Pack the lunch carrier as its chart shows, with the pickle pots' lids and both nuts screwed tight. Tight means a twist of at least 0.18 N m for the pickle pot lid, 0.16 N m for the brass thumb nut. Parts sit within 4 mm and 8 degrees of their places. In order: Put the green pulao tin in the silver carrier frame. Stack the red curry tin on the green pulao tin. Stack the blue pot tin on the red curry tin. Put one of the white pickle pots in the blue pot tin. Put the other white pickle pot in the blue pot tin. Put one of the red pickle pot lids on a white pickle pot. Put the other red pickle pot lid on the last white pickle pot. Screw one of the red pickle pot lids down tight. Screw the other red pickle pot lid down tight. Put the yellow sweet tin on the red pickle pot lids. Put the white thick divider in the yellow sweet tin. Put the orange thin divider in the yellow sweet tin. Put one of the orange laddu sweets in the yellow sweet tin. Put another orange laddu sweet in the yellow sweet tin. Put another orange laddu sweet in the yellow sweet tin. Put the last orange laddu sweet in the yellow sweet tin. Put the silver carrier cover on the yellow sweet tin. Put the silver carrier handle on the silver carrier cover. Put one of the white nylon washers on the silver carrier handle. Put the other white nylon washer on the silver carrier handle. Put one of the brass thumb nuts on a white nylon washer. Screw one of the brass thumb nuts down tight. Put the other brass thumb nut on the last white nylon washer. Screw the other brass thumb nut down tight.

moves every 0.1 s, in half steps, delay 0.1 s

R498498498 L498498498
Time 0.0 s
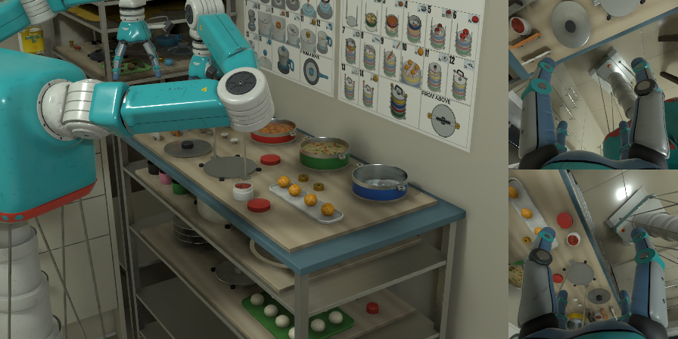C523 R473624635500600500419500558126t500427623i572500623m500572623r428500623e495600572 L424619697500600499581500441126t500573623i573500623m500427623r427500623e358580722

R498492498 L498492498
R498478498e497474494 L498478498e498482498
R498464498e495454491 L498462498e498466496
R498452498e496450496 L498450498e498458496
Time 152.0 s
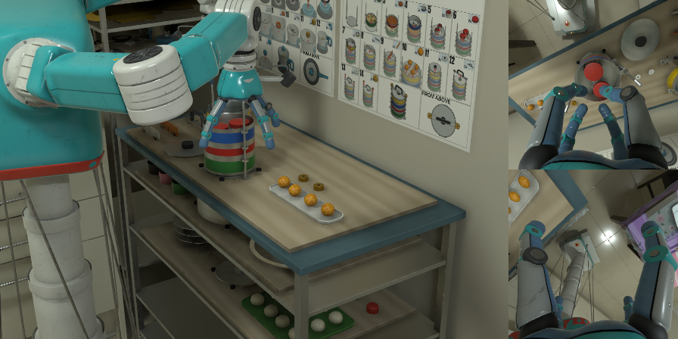C523 R492613563500600500422500437126t500417617i583500617m500583617r417500617e463570496 L475619681499600501421499561029t500521624i520500623m500479624r479500624e431563738

hold
hold
Li501500501r499500500
Lt500513503i514500504m500488503r487500503
Lt500542502i543500502m500458502r457500502
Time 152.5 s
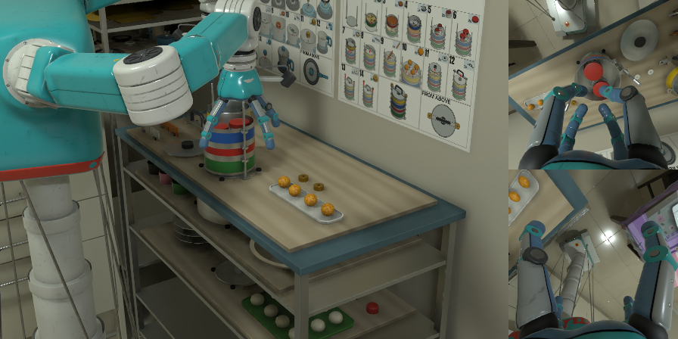C523 R492613563500600500422500437126t500417617i583500617m500583617r417500617e463570497 L475619681499600501421499561032t500523624i522500624m500478624r478500624e431563738

Lt500567490i570500488m500430488r430500488
Lt500568476i570500476m500430476r430500476
Lt500546474i551500471m500449471r449500471
Lt500523479
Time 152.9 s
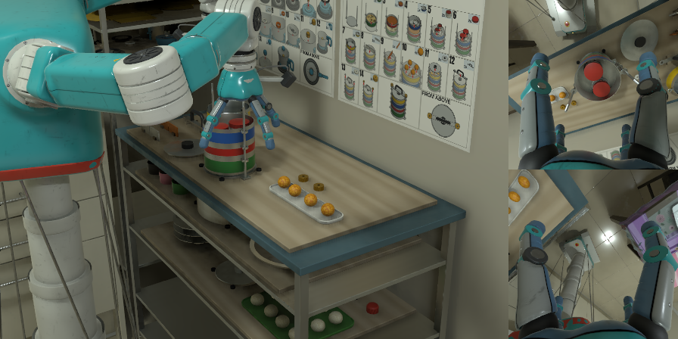C523 R492613563500600500422500437126t500417617i583500617m500583617r417500617e463570497 L475619681499600501421499561126t500596609i595500610m500405610r405500610e431563738

hold
Lt500503496
Lt500504495
L498496500500498498500t500502498i498500502m500502502r501500501
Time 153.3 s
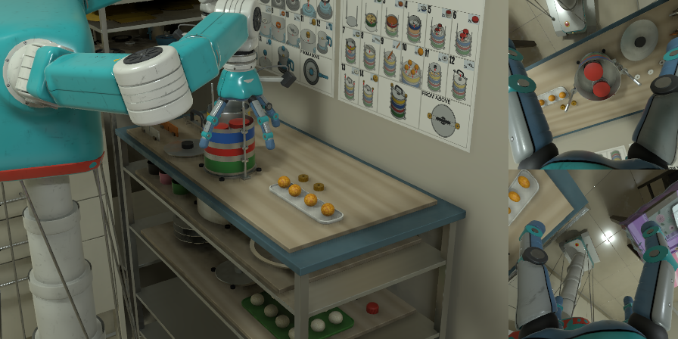C523 R492613563500600500422500437126t500417617i583500617m500583617r417500617e463570497 L475619681499600501421499561126t500603601i604500600m500396600r396500601e431563738

L499498514500482498500t500489509i489500510m500511510r510500509
L501498534500462500500t500490508i488500510m500512510r511500510
L501500558498438500500t500493505i492500506m500508506r508500507
L499502578498416498500t500502496i499500500m500501500r502500501
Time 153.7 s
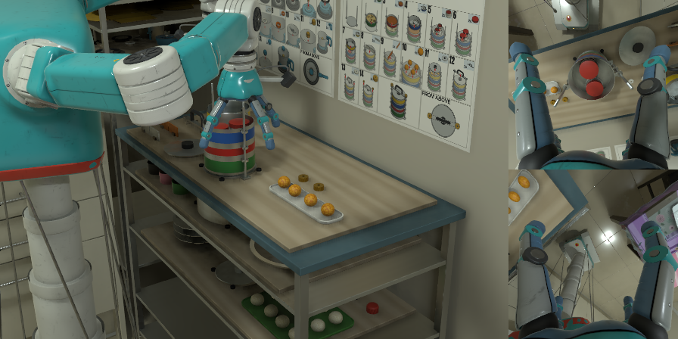C523 R492613562500600500422500437126t500417617i583500617m500583617r417500617e463570497 L476620688500600500407500536126t500589614i591500613m500409613r408500613e427563742

L500504588500406500500t500503495i502500497m500498497r498500497
L500502588500402500500t500495502i514500486m500486486r486500486e457492532
L500502588500400498500t500492506m500485485e455488530
L502502589500402498500t500498502i511500490m500489490r489500490
